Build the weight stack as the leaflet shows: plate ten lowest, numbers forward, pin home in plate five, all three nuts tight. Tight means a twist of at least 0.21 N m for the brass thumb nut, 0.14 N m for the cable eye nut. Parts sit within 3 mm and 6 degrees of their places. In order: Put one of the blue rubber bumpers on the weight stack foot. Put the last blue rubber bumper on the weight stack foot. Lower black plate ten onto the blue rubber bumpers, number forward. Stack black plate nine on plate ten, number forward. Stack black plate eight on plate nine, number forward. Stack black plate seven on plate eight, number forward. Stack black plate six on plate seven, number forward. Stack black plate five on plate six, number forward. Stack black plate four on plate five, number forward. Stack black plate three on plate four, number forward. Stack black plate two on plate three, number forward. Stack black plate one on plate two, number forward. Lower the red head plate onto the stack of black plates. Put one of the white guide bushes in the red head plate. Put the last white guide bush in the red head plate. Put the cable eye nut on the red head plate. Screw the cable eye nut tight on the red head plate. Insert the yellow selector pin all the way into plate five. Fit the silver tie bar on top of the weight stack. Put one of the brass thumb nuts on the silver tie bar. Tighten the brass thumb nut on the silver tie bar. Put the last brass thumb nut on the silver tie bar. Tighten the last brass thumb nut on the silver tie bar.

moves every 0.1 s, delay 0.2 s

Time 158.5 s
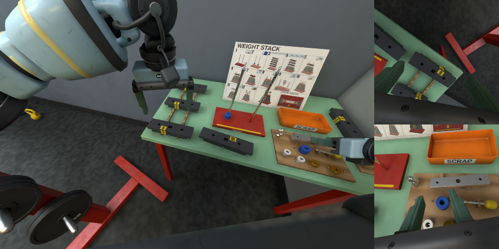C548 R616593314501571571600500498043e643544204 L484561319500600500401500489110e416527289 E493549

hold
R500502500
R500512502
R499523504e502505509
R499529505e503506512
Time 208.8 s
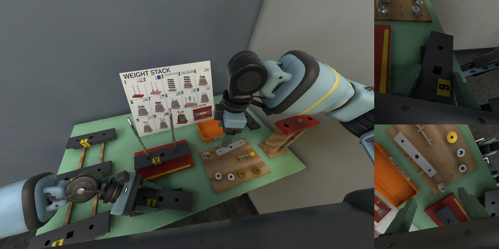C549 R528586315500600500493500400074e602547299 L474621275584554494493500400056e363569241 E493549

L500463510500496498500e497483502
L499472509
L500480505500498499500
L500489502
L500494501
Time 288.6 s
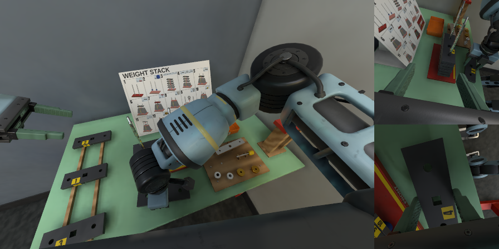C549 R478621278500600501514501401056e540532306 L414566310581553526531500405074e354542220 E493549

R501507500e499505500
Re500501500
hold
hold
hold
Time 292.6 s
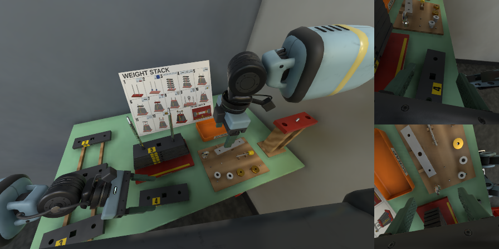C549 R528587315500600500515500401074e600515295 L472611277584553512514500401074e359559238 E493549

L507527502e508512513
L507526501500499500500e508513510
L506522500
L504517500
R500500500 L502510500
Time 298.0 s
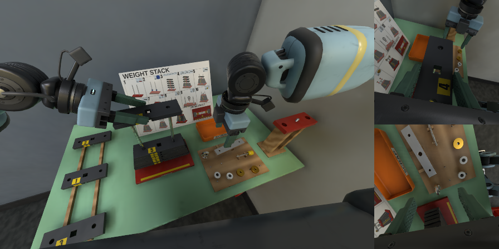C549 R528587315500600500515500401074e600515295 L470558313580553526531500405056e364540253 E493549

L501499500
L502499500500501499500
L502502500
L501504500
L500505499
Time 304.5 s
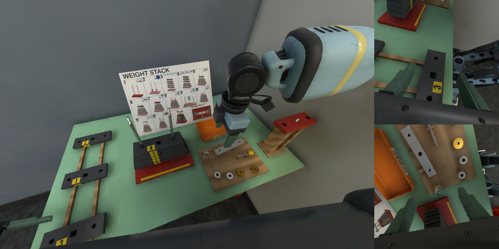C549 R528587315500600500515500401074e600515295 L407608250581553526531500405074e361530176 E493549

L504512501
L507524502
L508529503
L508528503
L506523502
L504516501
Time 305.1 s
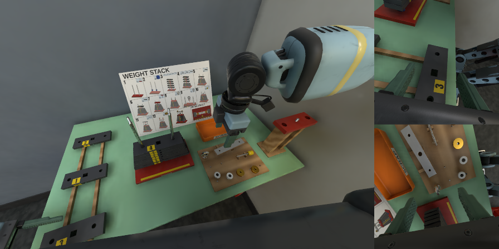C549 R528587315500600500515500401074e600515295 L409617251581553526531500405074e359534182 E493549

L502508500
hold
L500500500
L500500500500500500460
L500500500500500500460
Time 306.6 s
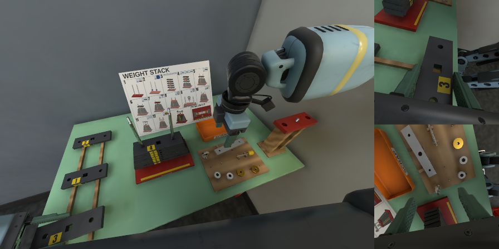C549 R528587315500600500515500401074e600515295 L415611255580554526531500405056e358533182 E493549

L508481507
L505489503
hold
hold
hold
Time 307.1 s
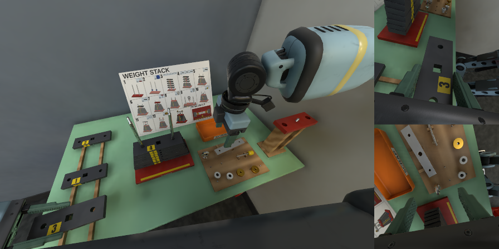C549 R528587315500600500515500401074e600515295 L419601260580554526531500405056e359531181 E493549

L505490506
L510479512
L517468518
L522461521500500498500
L523457523e495509514
L523455524
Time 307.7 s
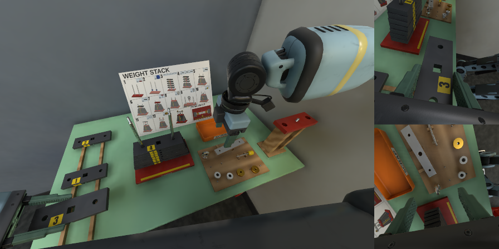C549 R528587315500600500515500401074e600515295 L423594264580554526531500405056e358531183 E493549

L522455524
L522457525
L524459527
L526461528
L528464529501500498500
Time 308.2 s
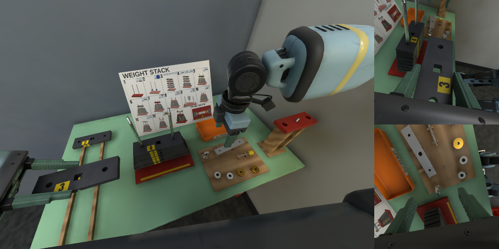C549 R528586315500600500515500401074e600515295 L436571277580554526531500405056e355536195 E493549

L530467531
L533473534e509515568
L535479537e515509568
L536487538e519506562
L535495536e523504555
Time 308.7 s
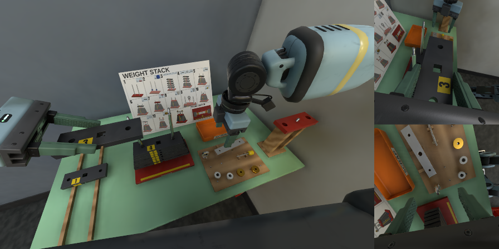C549 R528586315501600500515500401074e600515295 L452554294580554526531500405056e355546227 E493549

L529501530e520505541
L521505523e516504528
L511508514e509504514
L504511505
L499513500
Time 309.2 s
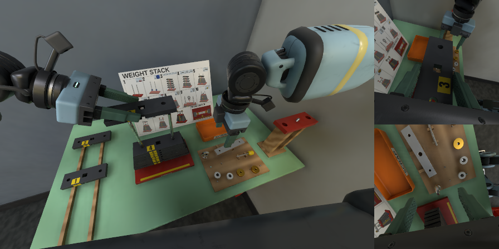C549 R528587315500600500515500401074e600515294 L469552311581553526531500405056e365548254 E493549

L498512499
L498507500
hold
hold
hold
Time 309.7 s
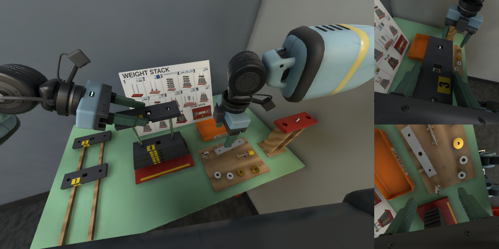C549 R528586315500600500515500401074e600515294 L470559313581553526531500405056e366551254 E493549

hold
hold
L500497499
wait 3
L500498501
L501499501
L501502500
L501504499
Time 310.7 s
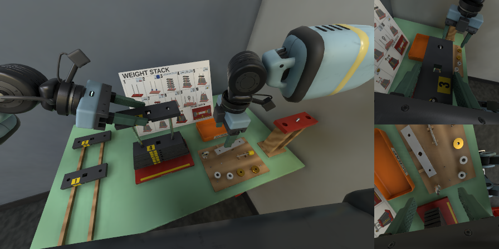C549 R528586315500600500515500401074e600515294 L470558313581553526531500405056e366551254 E493549

L500504499
L500504500
L500502500500501499500
hold
hold
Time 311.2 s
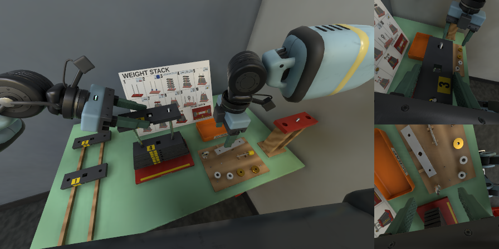C549 R528586315500600500515500401074e600515294 L470561313581553526531500405056e366552254 E493549

L500508500
L501521500
L501535500
L502541500
L501543499e500515493
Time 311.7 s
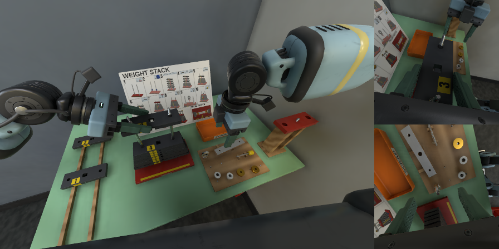C549 R528586315500600500515500401074e601515295 L470568313581553525530500405056e366555254 E493549

L501538499
L500527500
L500517500
L500511501
L501510501
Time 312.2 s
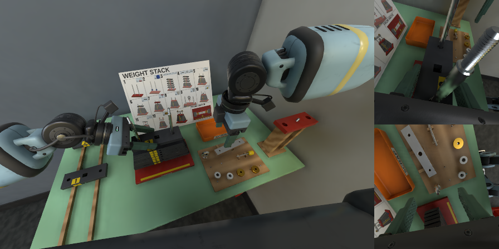C549 R528586315500600500515500401074e601515294 L470588313581553525530500405056e366563251 E493549

hold
L501501501500500500518
hold
L501501500500500500500
L500502499
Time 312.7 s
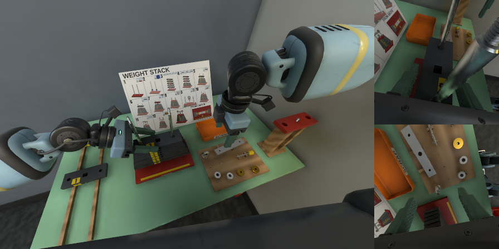C549 R528586315500600500515500401074e600515295 L470592314581553526530500405068e366565250 E493549

hold
hold
hold
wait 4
L490495497
L479489494
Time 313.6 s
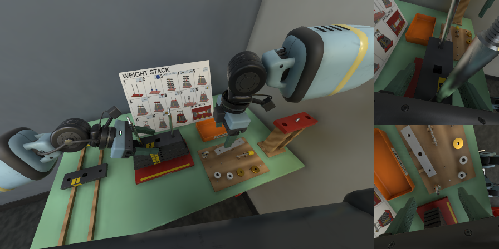C549 R528586315500600500515500401074e600515295 L470592314581553526530500405074e366565250 E493549

L467486495
L458488498
L452496504
L451504510
L450509513
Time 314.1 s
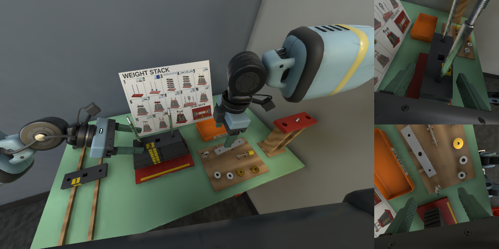C549 R528586315500600500515500401074e600515295 L457587312581553526530500405074e360561241 E493549

L450510515e496496489
L451512516
L452513516
L453513516
L452510517
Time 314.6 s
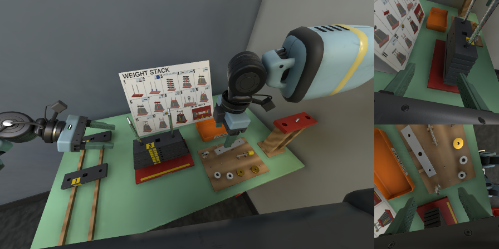C549 R528587315500600501515500401074e600515295 L430592319581553526530500405074e357559233 E493549

L451510516
L451510516
L452510516
L453512515
L456514515
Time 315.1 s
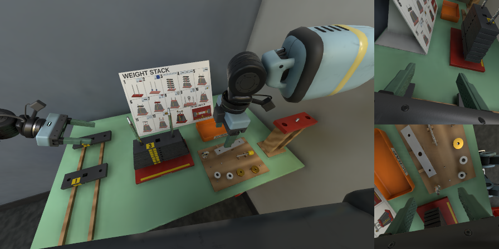C549 R528587315500600500515500401074e600515295 L403598328581553526530500405074e359562237 E493549

L460515515
L473517511500499501500
L485518506
L494512503
hold
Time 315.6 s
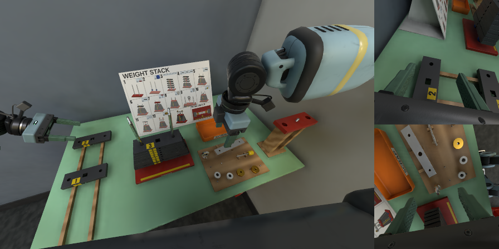C549 R528587315500600500515500401074e600515295 L381605335581552526531500405074e366565250 E493549

hold
hold
L501512501
L503524502
L506530502
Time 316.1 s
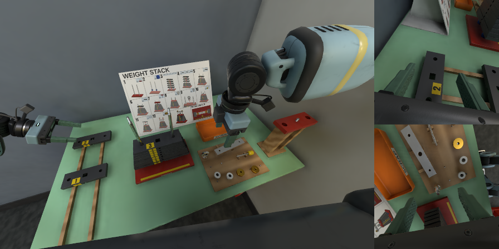C549 R528587315500600500515500401074e600515295 L380608336581553526531500405074e368566252 E493549

L507528503
L506523502
L504517502
L502509501
hold
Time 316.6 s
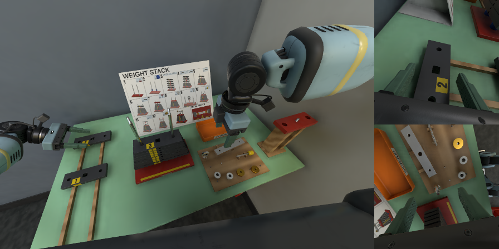C549 R528587315500600500515500401074e600515295 L382622337581553526531500405074e373572257 E493549

L500500500
hold
L500500500500499500460
L500500500500499500460
L500500500500500500460
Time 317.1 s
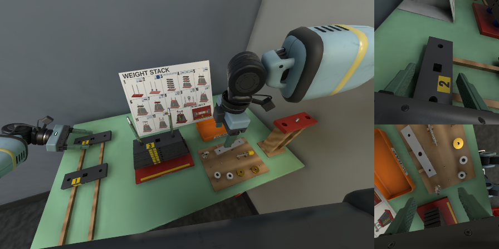C549 R528587315500600500515500401074e600515295 L383624337581553526531500405071e374573258 E493549

L500500500500500500490
L501495500500500500490
L503486500500500500490
L509474500e485488486
L518463499
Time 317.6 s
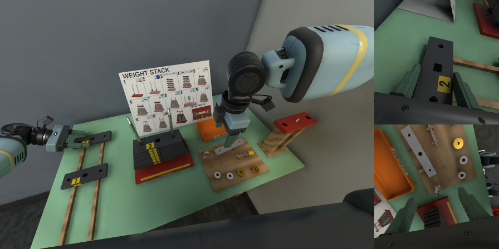C549 R528587315500600500515500401074e601515294 L383624337580554527532500405056e373573256 E493549

L524460498
L527462498
L525468499
L519476499
L511484499
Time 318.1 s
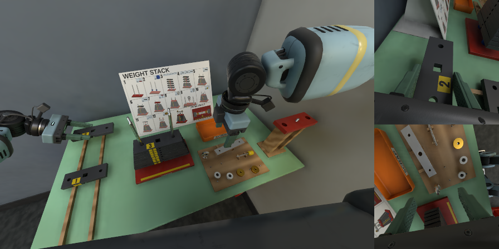C549 R528587315500600500515500401074e600515295 L395606336580554527532500405056e365567247 E493549

L504492500
hold
hold
hold
L501497499501500498500
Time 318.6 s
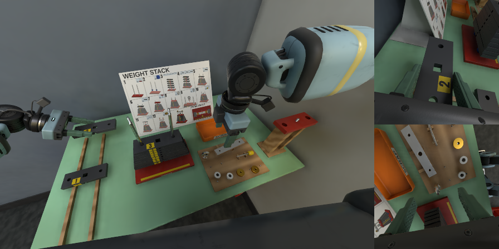C549 R528587315500600500515500401074e600515294 L399602336580554527532500405056e364565245 E493549

L502496499
L507489497
L514479495
L521468493
L527460491500501499500
L531456490
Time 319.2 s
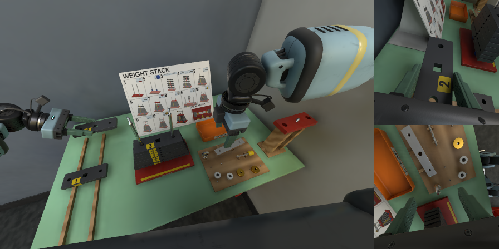C549 R528587315500600500515500401074e601515294 L402598335580553527532500405056e363563243 E493549

L533455489
L534456488
L534456489e497485500
L535458489
L536461488
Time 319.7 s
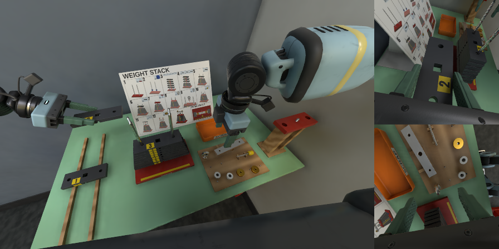C549 R528587315500600500515500401074e600515295 L419576330580553526531500405056e360557240 E493549

L538464488
L539466488
L543472486
L546479484
L549488482
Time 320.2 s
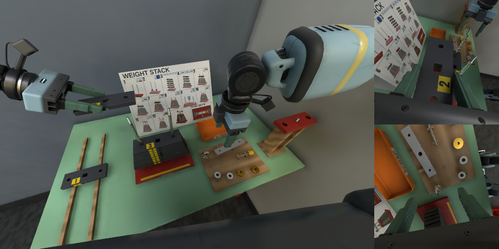C549 R528587315500600500515500401074e600515294 L439556324580553526531500405056e360550244 E493549

L549495483e509494518
L542502486500501499500
L532506490
L518509494
L506512497
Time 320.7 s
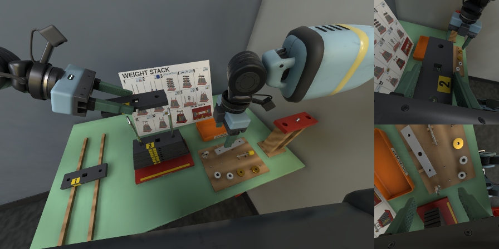C549 R528586315500600500515500401074e600515294 L464551315580553526531500405056e364547253 E493549

L500513499
L498512499
L499507500
hold
hold
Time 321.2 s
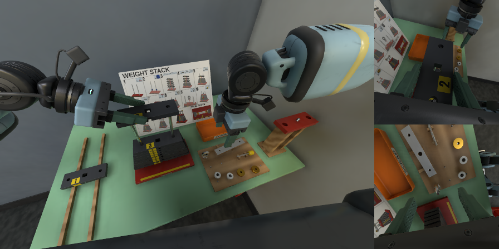C549 R528586315500600500515500401074e600515294 L469558313581553526530500405056e365550254 E493549

hold
hold
hold
L500497499
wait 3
L500498499
hold
L501500499500499500500
L501503499
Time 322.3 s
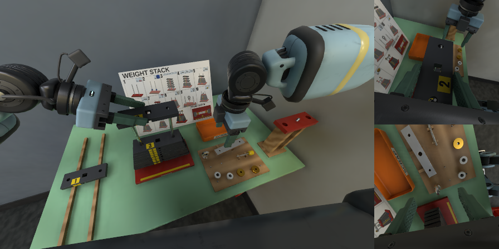C549 R528586315500600500515500401074e600515294 L469559313581553526530500405056e365550254 E493549

L500504499
L499504499
hold
hold
hold
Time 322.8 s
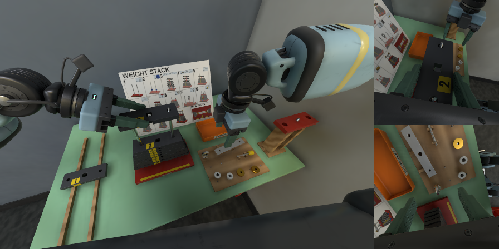C549 R528586315500600500515500401074e600515294 L469561313580554526531500405056e365551254 E493549

L500508499
L500520499
L500532499
L500538500e500514494
L500537500e501513495
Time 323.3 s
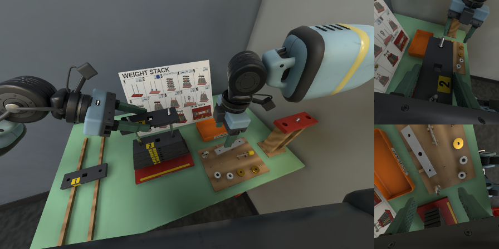C549 R528586315500600500515500401074e600515294 L470566313580554526531500405056e365553253 E493549

L500530500e501511496
L500522499
L500514499
L500510499
L500508499
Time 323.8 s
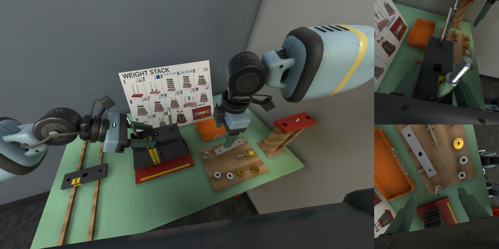C549 R528587315500600500515500401074e600515294 L470584313580554526531500405056e365560251 E493549

L500504500
L500501500500500500518
hold
hold
hold
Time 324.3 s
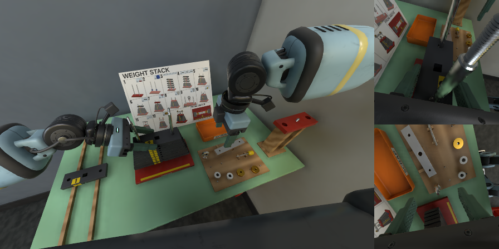C549 R528587315500600500515500401074e600515295 L470589313580554526531500405061e366562251 E493549

hold
hold
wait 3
L500501500
hold
hold
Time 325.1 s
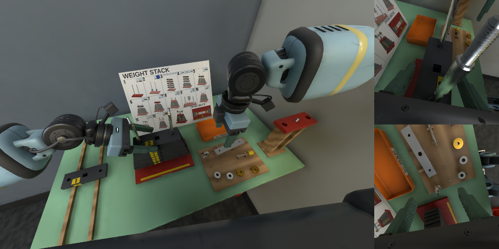C549 R528587315500600500515500401074e600515295 L470589313580554526531500405074e365562251 E493549

hold
L490494497
L478489494
L465487494
L455490496
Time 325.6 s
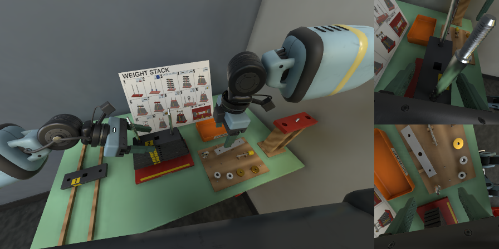C549 R528587315500600500515500401074e600515294 L467587312580554526531500405074e364561249 E493549

L450498501
L450507504
L451511507500501499500
L450513508
L449515505
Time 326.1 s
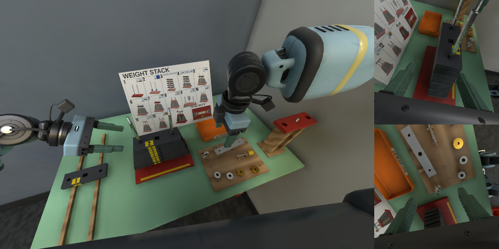C549 R528587315500600500515500401074e600515295 L442586312580554526531500405074e357557233 E493549

L449516499e495492482
L451517491
L453517484
L457518475
L461517468
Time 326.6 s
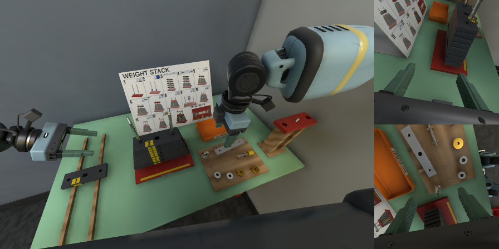C549 R528587315500600500515500401074e600515295 L414594311581553526531500405074e355554224 E493549

L466518466
L470520468
L479521477500500500500
L488519488
L495512495
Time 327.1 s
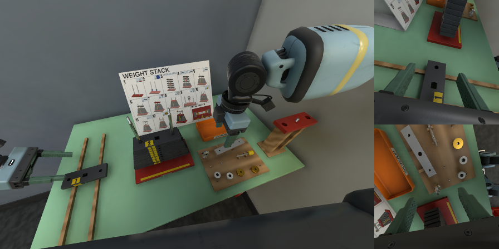C549 R528587315500600500515500401074e600515295 L395604295580553526531500405074e353546210 E493549

hold
L500501500
hold
L501502501
L503510502
L505520503
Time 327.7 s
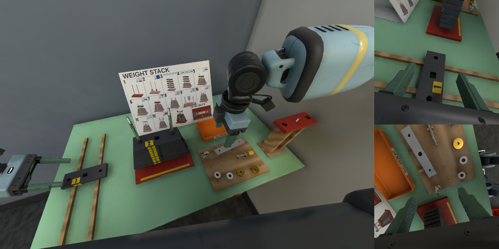C549 R528587315500600500515500401074e600515295 L393609293581553526531500405074e353546209 E493549

L507526503
L508527503
L507523502
L505518501
L502510500
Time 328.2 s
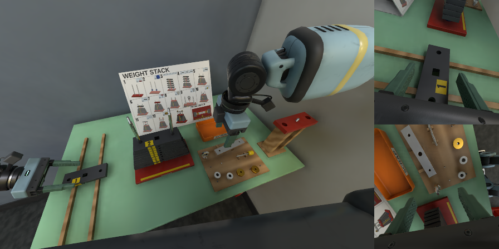C549 R528587315500600500515500401074e600515295 L396619294581553526531500405074e353552213 E493549

hold
hold
L500499500500500500460
L500499500500500500460
L500500500500500500460
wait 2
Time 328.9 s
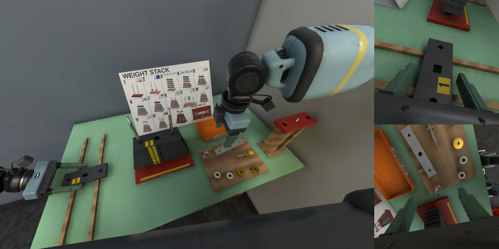C549 R528587315500600500515500401074e600515295 L397624295581553526531500405074e354554214 E493549

hold
L500500500500500500460
L500500500500500500490
L500498500500500500490
L502490501500500500490
L504479503
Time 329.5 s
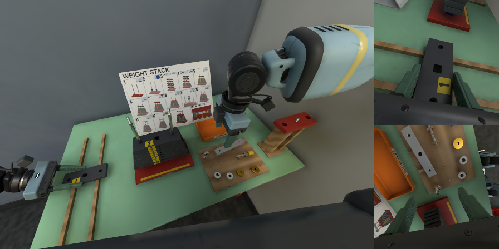C549 R528587315500600500515500401074e600515295 L397624295581553526531500405056e354555214 E493549

L510468508
L517462511
L521461513501500498500
L522465512
L518474510
